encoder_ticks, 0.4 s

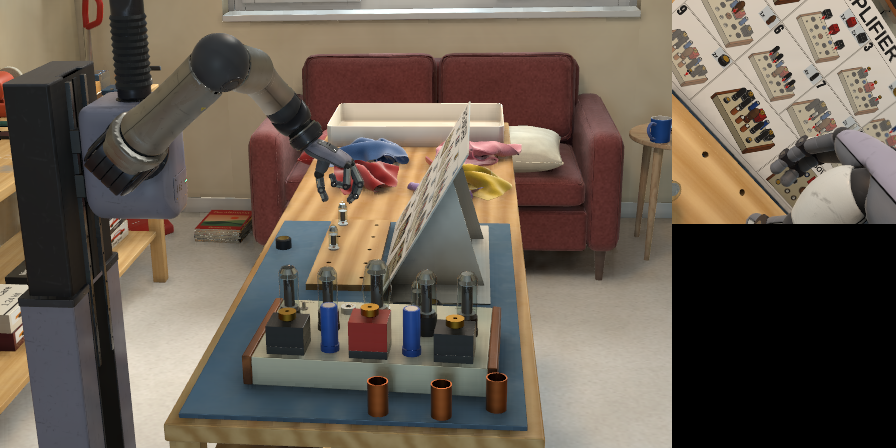R joints 134 22 62 126 -100 -67 106, 414 32 143, 0 0 -100, 100 -3 0, 35, tips 13 15 104, 20 63 105, 5 63 105, -8 34 55. Torso joints 731. Base. Camera 669 -1846 718, -13 94 -31, 99 13 -3
3575,2298,2754,3481,914,1287,3250,35,13,15,104,20,63,105,5,63,105,-8,34,55,731,0,0,2048

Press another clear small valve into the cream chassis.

3532,2155,2767,3457,881,1290,3371,35,13,15,104,20,63,105,5,63,105,-8,34,55,731,0,0,2048
